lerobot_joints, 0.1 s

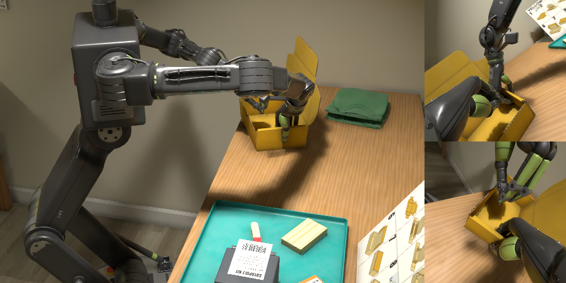R joints 94 13 -122 68 -48 45 123, 525 -15 879, 0 -16 -99, -2 99 -16, 5, tips 16 48 122, 21 67 125, 4 67 125, -12 66 121, -27 67 109. L joints 51 44 -70 128 16 -60 61, 461 49 958, 32 -22 -92, -83 41 -39, 0, tips 15 -51 121, 23 -53 126, 5 -50 124, -13 -51 122, -27 -53 110. Torso joints 445. Base. Camera 67 -1422 1732, 14 85 -50, 98 -17 -2
{"right_j1.pos": 94.0, "right_j2.pos": 13.4, "right_j3.pos": -121.6, "right_j4.pos": 68.1, "right_j5.pos": -48.0, "right_j6.pos": 44.8, "right_j7.pos": 123.3, "right_grip.pos": 5, "right_thumb_x.pos": 16.0, "right_thumb_y.pos": 47.6, "right_thumb_z.pos": 121.6, "right_index_x.pos": 20.6, "right_index_y.pos": 67.1, "right_index_z.pos": 124.7, "right_middle_x.pos": 4.0, "right_middle_y.pos": 67.4, "right_middle_z.pos": 124.7, "right_ring_x.pos": -12.4, "right_ring_y.pos": 66.1, "right_ring_z.pos": 120.8, "right_little_x.pos": -27.4, "right_little_y.pos": 66.8, "right_little_z.pos": 109.2, "left_j1.pos": 51.4, "left_j2.pos": 44.0, "left_j3.pos": -70.3, "left_j4.pos": 127.9, "left_j5.pos": 15.8, "left_j6.pos": -60.3, "left_j7.pos": 60.5, "left_grip.pos": 0, "left_thumb_x.pos": 15.0, "left_thumb_y.pos": -51.3, "left_thumb_z.pos": 120.9, "left_index_x.pos": 23.0, "left_index_y.pos": -53.1, "left_index_z.pos": 125.6, "left_middle_x.pos": 4.5, "left_middle_y.pos": -50.0, "left_middle_z.pos": 124.4, "left_ring_x.pos": -12.7, "left_ring_y.pos": -50.7, "left_ring_z.pos": 121.8, "left_little_x.pos": -27.3, "left_little_y.pos": -52.7, "left_little_z.pos": 109.6, "t1.pos": 445.5, "forward.pos": 0.0, "left.pos": 0.0, "turn_left.pos": 0.0}

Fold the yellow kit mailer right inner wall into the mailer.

{"right_j1.pos": 93.8, "right_j2.pos": 13.3, "right_j3.pos": -121.9, "right_j4.pos": 67.9, "right_j5.pos": -48.2, "right_j6.pos": 44.7, "right_j7.pos": 123.4, "right_grip.pos": 0, "right_thumb_x.pos": 19.0, "right_thumb_y.pos": 66.8, "right_thumb_z.pos": 111.0, "right_index_x.pos": 20.1, "right_index_y.pos": 52.0, "right_index_z.pos": 120.4, "right_middle_x.pos": 4.2, "right_middle_y.pos": 62.5, "right_middle_z.pos": 122.6, "right_ring_x.pos": -12.1, "right_ring_y.pos": 61.5, "right_ring_z.pos": 119.1, "right_little_x.pos": -27.4, "right_little_y.pos": 64.9, "right_little_z.pos": 109.2, "left_j1.pos": 48.9, "left_j2.pos": 38.0, "left_j3.pos": -70.3, "left_j4.pos": 128.6, "left_j5.pos": 8.1, "left_j6.pos": -70.1, "left_j7.pos": 65.7, "left_grip.pos": 0, "left_thumb_x.pos": 18.5, "left_thumb_y.pos": -72.6, "left_thumb_z.pos": 109.1, "left_index_x.pos": 19.4, "left_index_y.pos": -35.4, "left_index_z.pos": 117.2, "left_middle_x.pos": 4.8, "left_middle_y.pos": -43.6, "left_middle_z.pos": 121.1, "left_ring_x.pos": -12.7, "left_ring_y.pos": -50.7, "left_ring_z.pos": 121.8, "left_little_x.pos": -27.3, "left_little_y.pos": -52.7, "left_little_z.pos": 109.6, "t1.pos": 445.4, "forward.pos": 0.0, "left.pos": 0.0, "turn_left.pos": 0.0}
